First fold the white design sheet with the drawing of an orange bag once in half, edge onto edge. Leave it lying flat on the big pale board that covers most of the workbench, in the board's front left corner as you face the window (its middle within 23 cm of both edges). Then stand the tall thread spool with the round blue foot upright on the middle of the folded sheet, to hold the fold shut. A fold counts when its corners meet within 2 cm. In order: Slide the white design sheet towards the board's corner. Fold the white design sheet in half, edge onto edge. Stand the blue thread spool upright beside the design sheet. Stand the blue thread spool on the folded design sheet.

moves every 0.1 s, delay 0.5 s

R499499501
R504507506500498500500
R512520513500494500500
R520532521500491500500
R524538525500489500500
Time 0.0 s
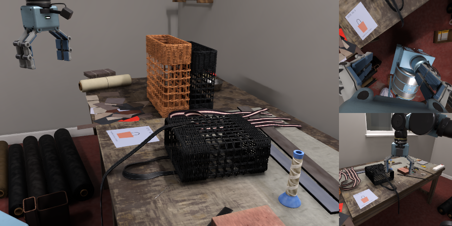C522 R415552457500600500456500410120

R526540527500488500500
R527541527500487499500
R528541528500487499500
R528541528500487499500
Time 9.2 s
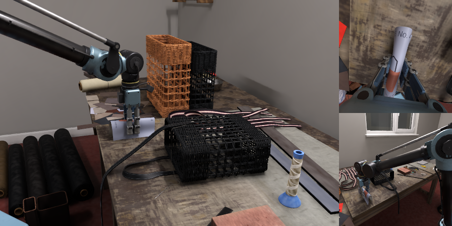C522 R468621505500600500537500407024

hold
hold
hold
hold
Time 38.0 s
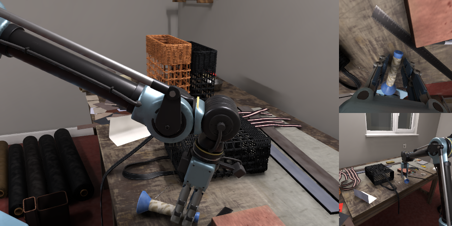C522 R515623391475597506477500403042

hold
R498483505
R496466509
R493451514
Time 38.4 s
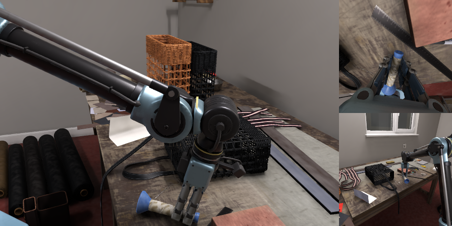C522 R515623390475597506477500403024

R492448517
R491446521
R490447522
R490448523
R489448524
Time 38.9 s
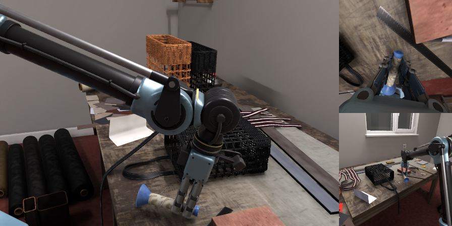C522 R514615393475597506477500403024

R489448525
R488449527500500498500
R486455531500499494500
R484461536501498490500
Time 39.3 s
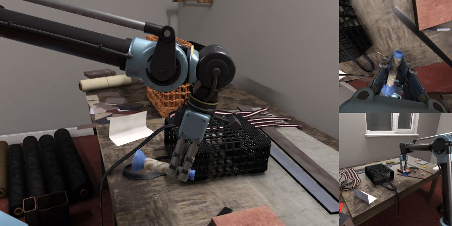C522 R511596399475597506477500403024

R483474539501496486500
R483485539501496482500
R483492538501495481500
R484494537501495480500
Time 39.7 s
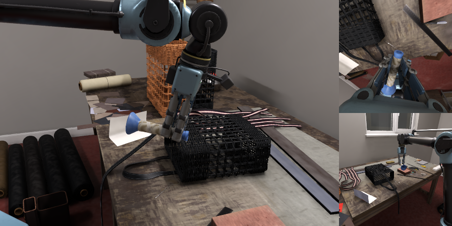C522 R507575409476597506477500403024

R484496537501495480500
R483495537502495480500
R484495537502495481500
R484495537501495481500
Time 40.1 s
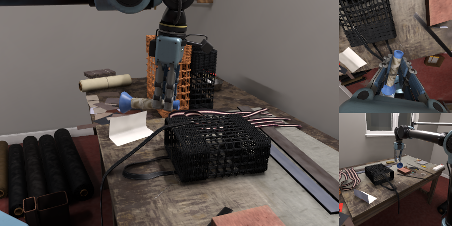C522 R501565424493600506482504402024

R484496537501495480500
R483496538501495480500
R483496538501495480500
R483495538501495481500
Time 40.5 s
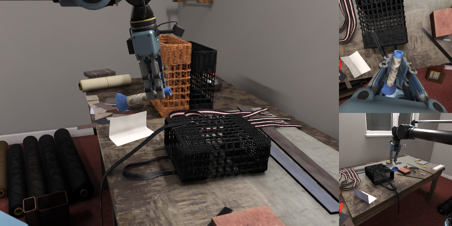C522 R493563440523597508492510401024

R483495537502495481500
R483495538502494481500
R483496538501494480500
R483496538501495480500
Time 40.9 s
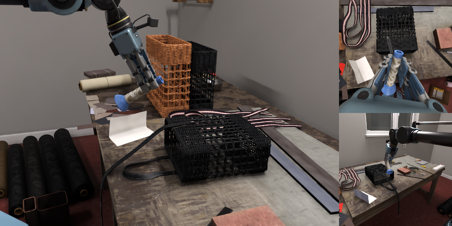C522 R488562452544589511500512401024

R482496538501495481500
R482495538501495481500
R482495538501494481500
R482496538501494481500
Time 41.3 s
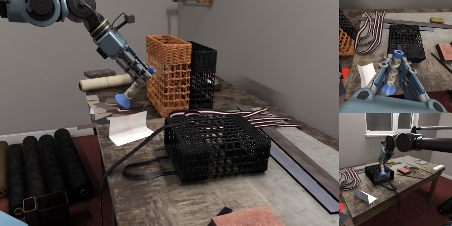C522 R481560469568572516511512401024

R482497538501494481500
R482499539501495481500
R482509539500495483500
R482521538500496485500
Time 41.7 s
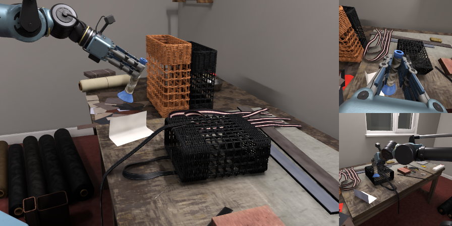C522 R475558483584551521520509402024

R486532530500497490500
R490537522500498496500
R494535514
R495529511
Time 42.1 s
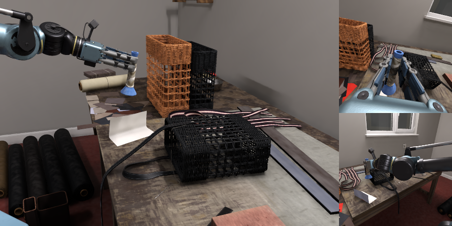C522 R469557496592529527527504404024

R496521508
R497515506
R498507503500500500500
hold
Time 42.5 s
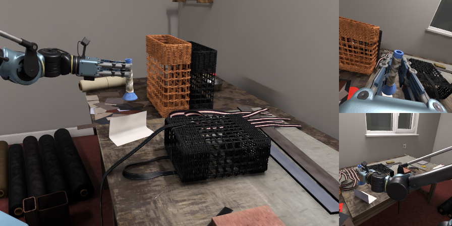C522 R463570509594514531532500405024

hold
R499508500
R501515498501500501500
R505517494
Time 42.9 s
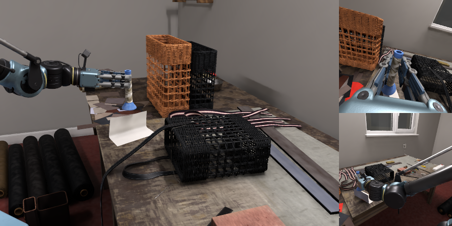C522 R462578511594515532532500405024

R508513489501500502500
R510510486502500502500
R511509484502500502500
R511510484502500501500
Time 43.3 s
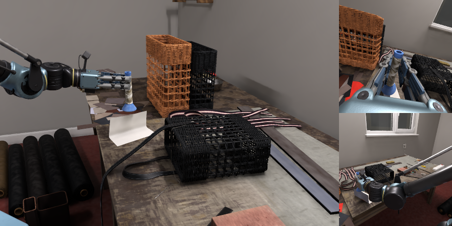C522 R462579511594515531532500405024

R511512485501500501500
R510514486501500501500
R509516487501501501500
R506518491
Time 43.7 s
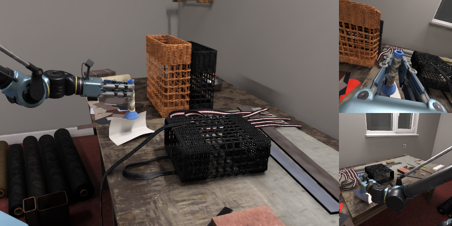C522 R465585507593516532532503405024

R503520496
R500519499500500501500
R499515501
R498511501
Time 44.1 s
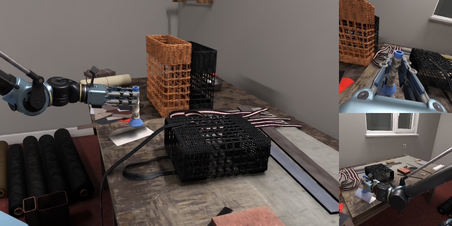C522 R470591501593516533532506406024

R499507501
hold
R499501501
hold
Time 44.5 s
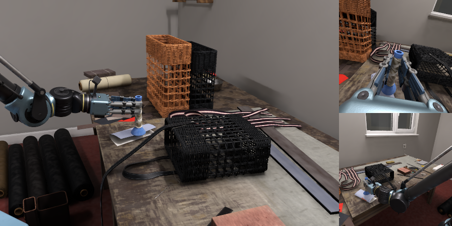C522 R472599498593516533532507405024

hold
hold
hold
R499500501
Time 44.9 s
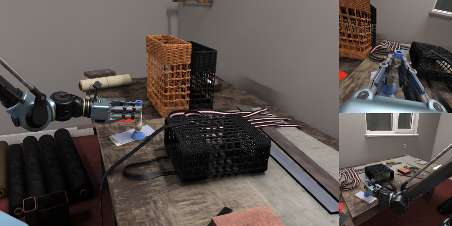C522 R472602498593517533532507405024

R499501501
R499501501
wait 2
R499497501501500501500
R499494501
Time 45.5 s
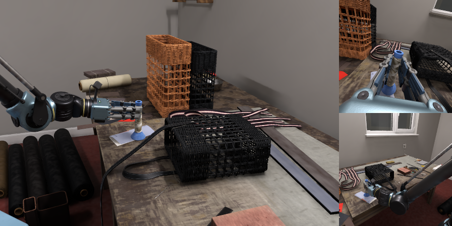C522 R472602498593517533532507405024

R497495503501500501500
R496499505
R496502504
R498504502
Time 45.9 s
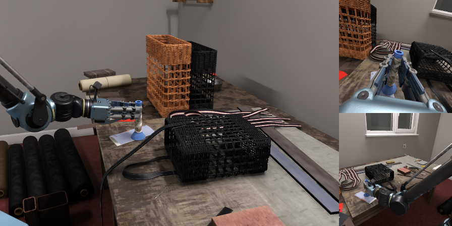C522 R472602498593517533532507405024

R498503501
R499501501
hold
hold
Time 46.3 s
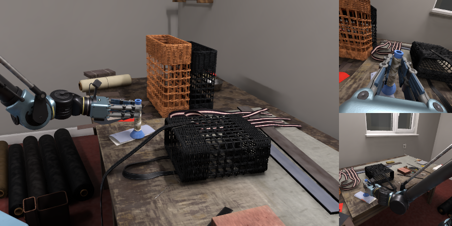C522 R471601499593518533532508406024

R497489504
R494477508
R489469512499500499500
R487468515498500498500
R485469518497500497500
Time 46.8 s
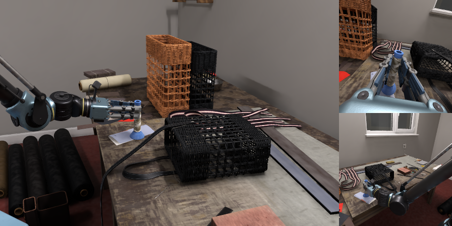C522 R471602499593517533532508406024

R484472520497499497500
R484475521497499497500
R485478520498500497500
R487483517498500497500
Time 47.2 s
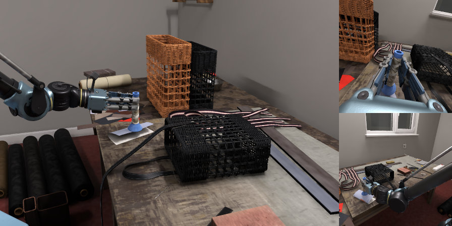C522 R468594503593518532532507405024

R490488513
R494493506
hold
R499499501
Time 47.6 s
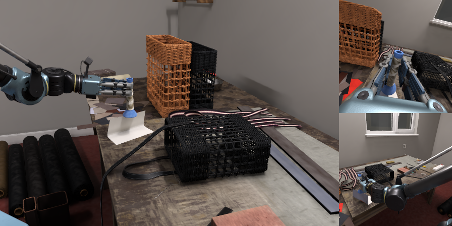C522 R462583510593516532532502405024

hold
hold
hold
R498508502
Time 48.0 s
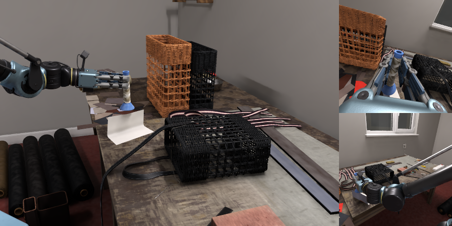C522 R459579514594515532532500405024

R497517501501500501500
R502518496
R508514488502500502500
R513512484502500502500
R514512482502500502500
R513514483502500502500
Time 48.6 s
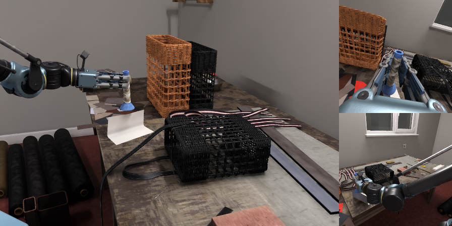C522 R459581514594515532532500405024

R511516485
R509519489
R506521492500501501500
R503521496
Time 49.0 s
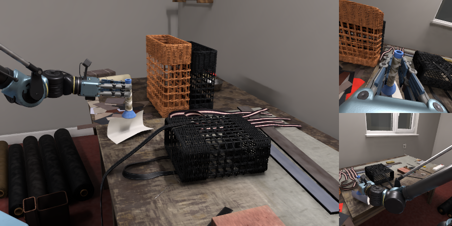C522 R463587510593516532532504405024

R500519499
R499514501
R499509501
R499504501
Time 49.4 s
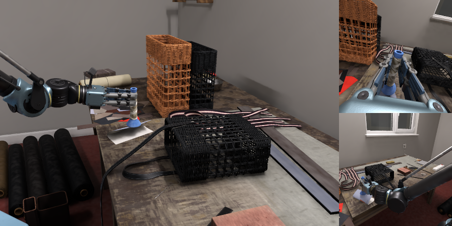C522 R468594504593516533532506406024

hold
hold
hold
R499501501
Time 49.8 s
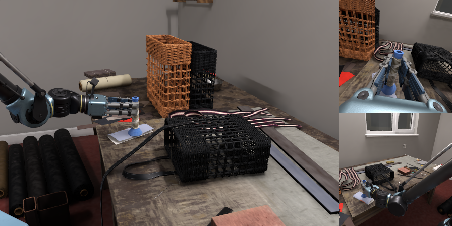C522 R468601503593517532532506405024

R499502501
hold
hold
R499501500500500501536
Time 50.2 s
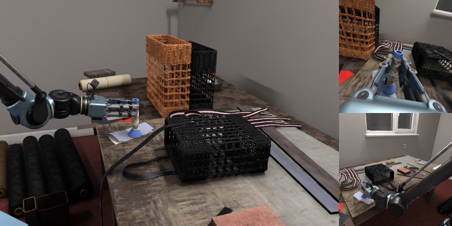C522 R468602503593517532532506405024

hold
hold
hold
R499499501
hold
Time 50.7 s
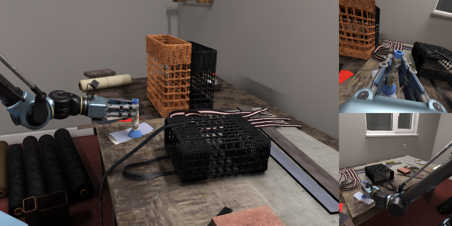C522 R468602503593517532532506405024

hold
hold
R485496496
R471492491
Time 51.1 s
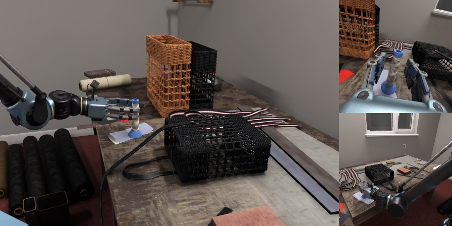C522 R468603503593518532532506405060

R458489487
R455488487
R454488487
R458489488
R464491490
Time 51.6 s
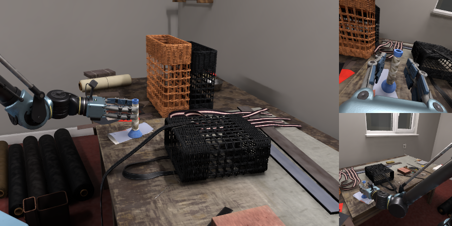C522 R465602502593518532531506405060

R470492491
R482495496
hold
hold
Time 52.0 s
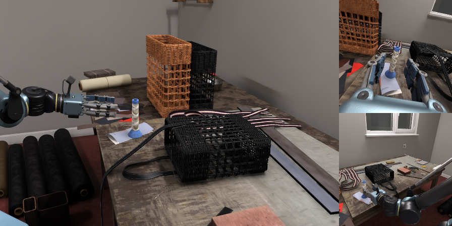C522 R446597495593518532531506405060

hold
hold
hold
hold
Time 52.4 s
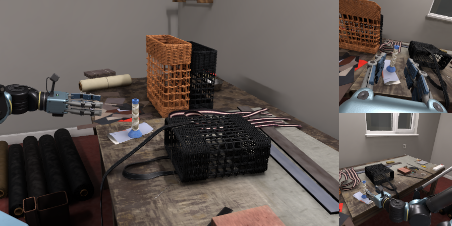C522 R438595492593518532532506405060

R498500501
hold
hold
R499499501
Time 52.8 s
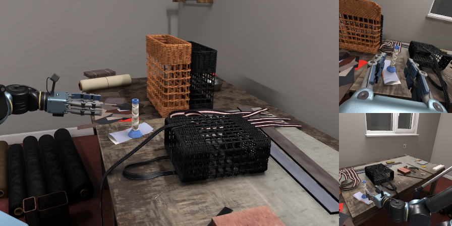C522 R438595492593518532532506405060

hold
hold
hold
hold
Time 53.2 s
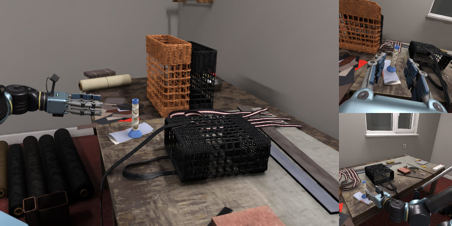C522 R438595493593518532532506405060

done
